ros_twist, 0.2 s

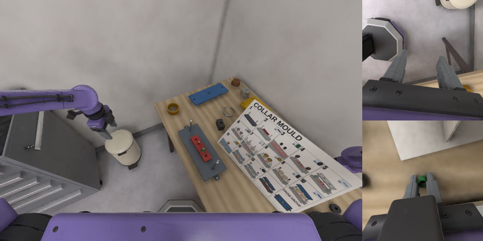R 282 -616 818, -9 15 -98, 87 50 0, 18. L 446 314 981, 0 -1 -100, 100 -4 0, 57. Base. Head 0 55. Camera 122 0 1520, 57 0 -82, 0 -100 0

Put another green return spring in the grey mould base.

right_twist: {linear: {x: 0.002, y: -0.001, z: 0.049}, angular: {x: 0.00, y: 0.00, z: 0.00}}
right_gripper: {position: 0.000}
left_twist: {linear: {x: 0.000, y: 0.000, z: 0.000}, angular: {x: 0.00, y: 0.00, z: 0.00}}
left_gripper: {position: 0.057}
cmd_vel: {linear: {x: 0.000, y: 0.000}, angular: {z: 0.00}}
head: {pan: 0.00, tilt: 0.00}
